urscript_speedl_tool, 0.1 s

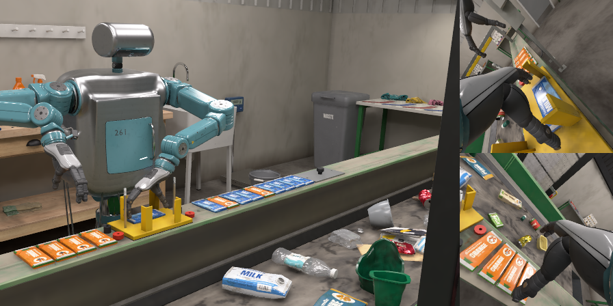R -416 439 1303, -5 100 -8, 71 -2 -70, 96, tips 15 -26 114, 21 120 115, 4 120 116. L -238 556 1507, 4 100 -8, 71 3 71, 96, tips 15 27 115, 21 -120 115, 4 -120 117. Base. Camera 593, 1 23 97, 100 -3 0

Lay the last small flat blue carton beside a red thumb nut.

speedl(in_tool([0.000, 0.000, 0.000, 0.00, 0.00, 0.00]), a=5) # right
rq_move(0) # right
set_thumb([0.000, 0.000, 0.000]) # right
set_index([0.000, 0.000, 0.000]) # right
set_middle([0.000, 0.000, 0.000]) # right
speedl(in_tool([0.010, 0.002, 0.043, 0.00, 0.00, 0.00]), a=5) # left
rq_move(0) # left
set_thumb([0.000, 0.000, 0.000]) # left
set_index([0.000, 0.000, 0.000]) # left
set_middle([0.000, 0.000, 0.000]) # left
set_base([0.000, 0.000, 0.00])
